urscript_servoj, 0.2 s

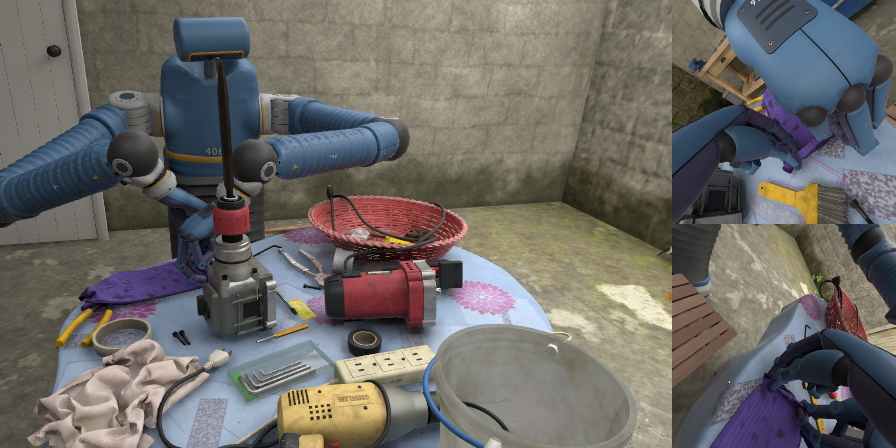R joints 92 34 -57 94 99 -89 -57, 802 -98 749, 16 -3 -99, -36 93 -9, 0, tips 14 35 143, 24 48 141, 6 47 141, -9 36 58. L joints 113 23 -88 80 102 -57 -14, 881 -69 748, -3 -1 -100, -35 94 0, 2, tips 14 -32 144, 23 -49 142, 6 -49 141, -9 -36 58. Torso joints 100. Camera 1753 -85 1203, -88 28 -38, 28 96 4
servoj([1.6101, 0.5893, -0.9945, 1.6400, 1.7194, -1.5521, -0.9878]) # right
rq_move(255) # right
set_thumb([0.014, 0.035, 0.143]) # right
set_index([0.024, 0.048, 0.141]) # right
set_middle([0.006, 0.047, 0.141]) # right
set_ring([-0.009, 0.036, 0.058]) # right
servoj([1.9672, 0.3993, -1.5381, 1.4005, 1.7810, -1.0026, -0.2447]) # left
rq_move(250) # left
set_thumb([0.014, -0.032, 0.144]) # left
set_index([0.023, -0.049, 0.142]) # left
set_middle([0.006, -0.049, 0.141]) # left
set_ring([-0.009, -0.036, 0.058]) # left
set_torso([0.100])

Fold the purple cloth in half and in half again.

servoj([1.6261, 0.5833, -0.9866, 1.6375, 1.7276, -1.5672, -0.9760]) # right
set_thumb([0.016, 0.057, 0.140]) # right
set_index([0.022, 0.039, 0.137]) # right
set_middle([0.006, 0.041, 0.138]) # right
set_ring([-0.009, 0.035, 0.058]) # right
servoj([1.9800, 0.4022, -1.5259, 1.4014, 1.7867, -1.0210, -0.2416]) # left
rq_move(255) # left
set_thumb([0.016, -0.055, 0.141]) # left
set_index([0.022, -0.040, 0.138]) # left
set_middle([0.005, -0.041, 0.137]) # left
